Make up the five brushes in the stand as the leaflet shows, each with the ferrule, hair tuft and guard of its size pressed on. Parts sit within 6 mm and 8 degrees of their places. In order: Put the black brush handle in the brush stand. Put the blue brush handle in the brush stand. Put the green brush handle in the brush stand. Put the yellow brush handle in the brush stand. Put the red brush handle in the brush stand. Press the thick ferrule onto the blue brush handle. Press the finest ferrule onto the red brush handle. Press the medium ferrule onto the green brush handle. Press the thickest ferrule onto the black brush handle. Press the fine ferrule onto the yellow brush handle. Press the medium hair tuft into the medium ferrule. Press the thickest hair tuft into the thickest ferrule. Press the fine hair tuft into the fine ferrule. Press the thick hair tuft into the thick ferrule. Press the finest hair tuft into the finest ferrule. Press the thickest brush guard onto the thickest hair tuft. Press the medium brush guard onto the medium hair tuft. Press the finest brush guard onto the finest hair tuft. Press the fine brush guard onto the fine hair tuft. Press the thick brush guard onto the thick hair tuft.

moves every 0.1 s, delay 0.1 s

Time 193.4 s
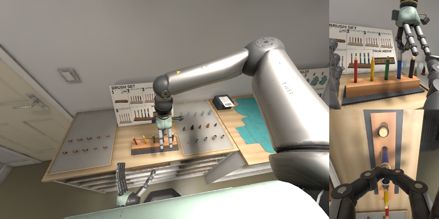C548 R499635330500600500515500401000t500491644i523594636m500500643r477594636e566534329 L469635282519469593598500480126t500576645i523426647m500426647r477426647e464601158 E492548

Rm500523505
Rm500522505
Ri500504496m500521504r500504496
Ri500504496m500522504r500504496
Rm500523504
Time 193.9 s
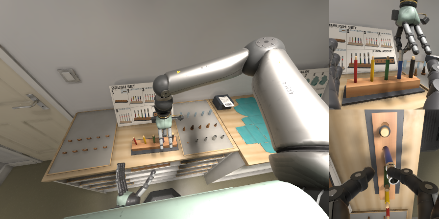C548 R499635330500600500515500401019t500476645i523599632m500512643r477599632e566534328 L469635282519469593598500480126t500576645i523426647m500426647r477426647e464601158 E492548

Ri500502498m500524505r500502498
Rm500525505
Rm500526505
Ri500505495m500527505r500505495
Rm500528505
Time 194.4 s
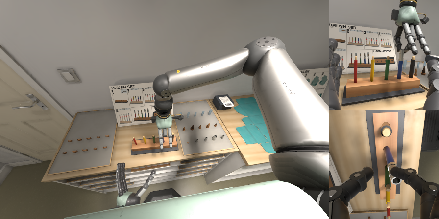C548 R499635330500600501515501401025t500475645i523597634m500517643r477597634e566534328 L469635281519469593598500480126t500576645i523426647m500426647r477426647e464601158 E492548

Rm500528505
Rm500528505
Rm500529505
Rm500529505
Rm500529505
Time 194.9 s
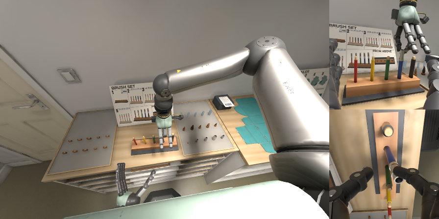C548 R499634331500600500515500401029t500475645i523598634m500521645r477598634e566534328 L469635281519469593598500480126t500576645i523426647m500426647r477426647e464601158 E492548

Rm500529504
Rm500529504
hold
Rm500529504
hold
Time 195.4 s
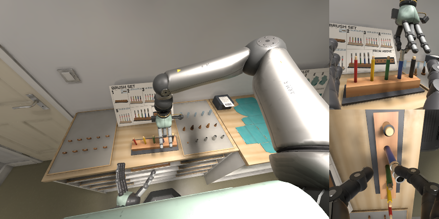C548 R499634331500600500515500401031t500475645i523598634m500523646r477598634e566534328 L469635281519469593598500480126t500576645i523426647m500426647r477426647e464601158 E492548

Rm500529503
hold
hold
R501505495
R501504496
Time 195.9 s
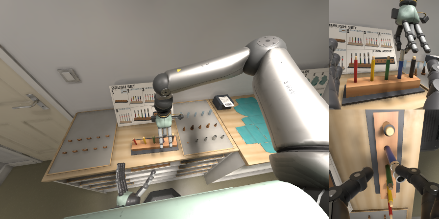C548 R499634331500600500515500401032t500475645i523598634m500524647r477598634e566533328 L469635281519469593598500480126t500576645i523426647m500426647r477426647e464601158 E492548

R501503496
R501502497
R502502497m500525502
R502502497
R502501496m500521501
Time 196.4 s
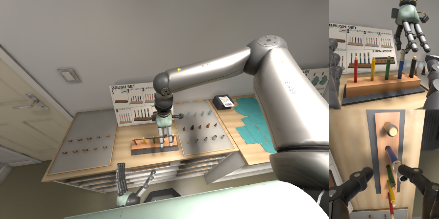C548 R499633331500600500515500401037t500475645i523598634m500529648r477598634e567533328 L469635281519469593598500480126t500576645i523426647m500426647r477426647e464601158 E492548

R503500496m500519501
R503499496m500517501
R503498496m500515501
R503496496m500514501
R501493500m500488498
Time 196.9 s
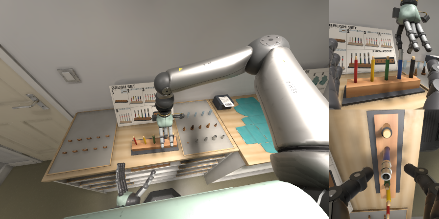C548 R500633331500600500515500401050t500475645i523598634m500542650r477598634e568533328 L469635281519469593598500480126t500576645i523426647m500426647r477426647e464601158 E492548

R500492501m500481497e500492498
R500491500m500483497e499488497
R500491499e499486496
R500492499m500496500
Rm500498500
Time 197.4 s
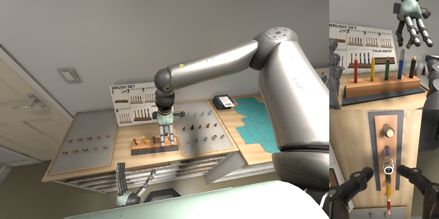C548 R500629331500600500515500401034t500475645i523598634m500526646r477598634e568528327 L469635282519469593598500480126t500576645i523426647m500426647r477426647e464601158 E492548

hold
hold
hold
R499501497
R498503496
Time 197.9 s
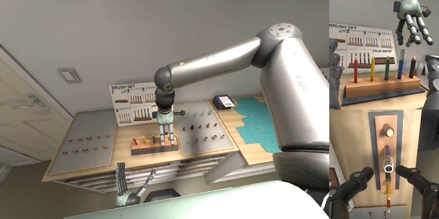C548 R500627331500600500515500401032t500475645i523598634m500524647r477598634e568527326 L469635282519469593598500480126t500576645i523426647m500426647r477426647e464601158 E492548

R496507495e494501501
R495509495
R496510496
R499509498
R500507499
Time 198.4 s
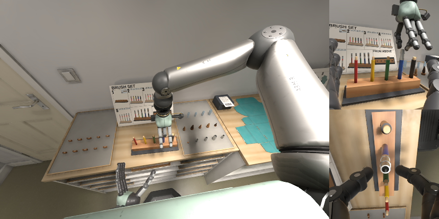C548 R499631330500600500515500401032t500475645i523598634m500524647r477598634e565528327 L469635282519469593598500480126t500576645i523426647m500426647r477426647e464601158 E492548

R500504499
R500502499
R500501498
R500501498
hold
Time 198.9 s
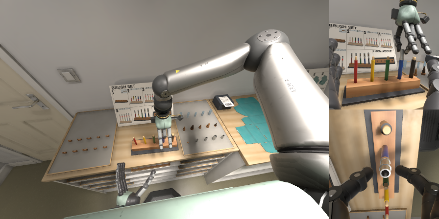C548 R498634329500600500515500401032t500475645i523598634m500524647r477598634e565530328 L469635282519469593598500480126t500576645i523426647m500426647r477426647e464601158 E492548

hold
hold
R500498499t500503500m500497500
Rt500505500m500495500
R500498499m500495500
Rt500505500m500495500
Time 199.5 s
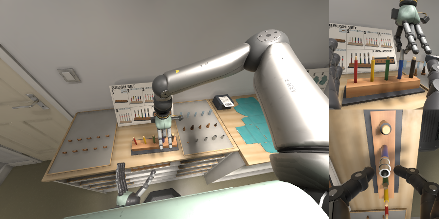C548 R498634329500600500515500401026t500478645i523598634m500521647r477598634e565530328 L469635282519469593598500480126t500576645i523426647m500426647r477426647e464601158 E492548

Rt500505500m500495500
Rt500505500m500495500
Rt500505500m500495500
Rt500505500m500495500
Rt500502500m500498500
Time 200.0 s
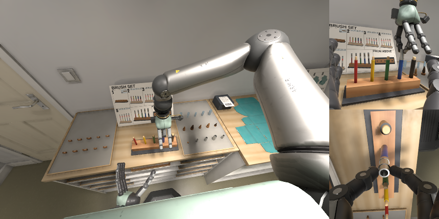C548 R498634329500600500515500401013t500484645i523598634m500515647r477598634e565530328 L469635282519469593598500480126t500576645i523426647m500426647r477426647e464601158 E492548

Rt500504498i500504496m500493497r500504496
Rt500508496i500501499m500485493r500501499
Rt500512495i500498502m500480491r500498502
Ri500496503m500482492r500496503
Rt500512495i500495503m500482492r500495503
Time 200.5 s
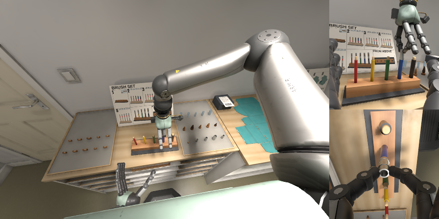C548 R498634329500600500515500401010t500485644i523595636m500512646r477595636e565530328 L469635282519469593598500480126t500576645i523426647m500426647r477426647e464601158 E492548

Ri500495503r500495503
Ri500494504r500494504
R501498499i500493504r500493504
hold
R500498498i500495503r500495503
R500498498i500495503r500495503
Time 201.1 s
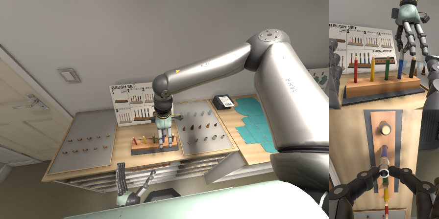C548 R499633329500600500515500401010t500485644i523584642m500512646r477584642e565530328 L469635282519469593598500480126t500576645i523426647m500426647r477426647e464601158 E492548

R500497499
hold
R500498499
hold
hold
hold
